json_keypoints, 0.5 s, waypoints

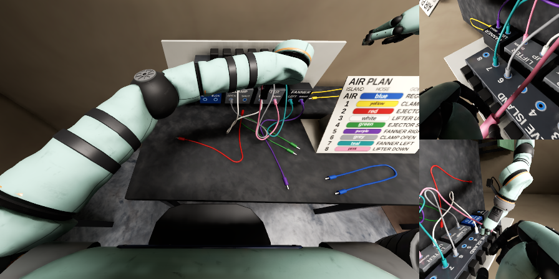R 484 -391 386, 64 -6 -76, 0 100 -8, 12, tips 14 22 91, 14 57 91, 5 37 62. L 587 -186 280, 82 42 -39, -38 91 16, 4, tips 15 -26 90, 16 -48 91, 6 -38 53. Base. Head 0 52. Camera 114 -3 541, 54 0 -84, 0 -100 0
{"right": {"points": [406.5, -383.5, 477.8, 483.6, -407.3, 387.4, 483.5, -375.0, 384.7], "thumb": [14.3, 21.9, 90.7], "index": [14.4, 57.0, 91.2], "middle": [5.1, 36.8, 62.3]}, "left": {"points": [488.5, -236.0, 326.8, 582.6, -175.2, 282.2, 591.7, -197.0, 278.2], "thumb": [15.3, -26.4, 89.9], "index": [16.2, -47.7, 90.9], "middle": [5.5, -38.4, 52.8]}, "base": [0.0, 0.0, 0.000], "head": [0.001, 0.908]}

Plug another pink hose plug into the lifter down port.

{"right": {"points": [406.6, -383.3, 477.7, 483.6, -407.3, 387.4, 483.6, -374.8, 384.6], "thumb": [14.5, 21.5, 90.3], "index": [14.5, 57.4, 91.4], "middle": [5.1, 36.9, 62.4]}, "left": {"points": [489.8, -226.6, 326.5, 584.1, -166.8, 281.5, 591.9, -184.9, 278.2], "thumb": [16.1, -32.6, 87.4], "index": [17.0, -41.6, 87.8], "middle": [5.5, -38.4, 52.9]}, "base": [0.0, -6.2, -0.003]}
